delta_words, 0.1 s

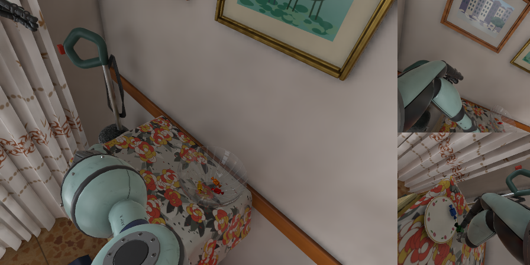R -199 589 426, 40 85 35, -68 2 73, 3, tips 15 35 124, 16 61 125, 7 45 63, -10 43 55. L -404 245 544, 80 50 -34, -40 1 -92, 96, tips 15 12 123, 21 -106 124, 4 -106 125, -13 -107 122. Camera 1527, 7 70 71, 100 -10 0

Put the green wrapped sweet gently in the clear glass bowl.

R right 27 up 44 near 1 tipaway 2 cw 7 tipleft 1 close 3t501510497i502490497r500500500 L right 0 tipaway 0
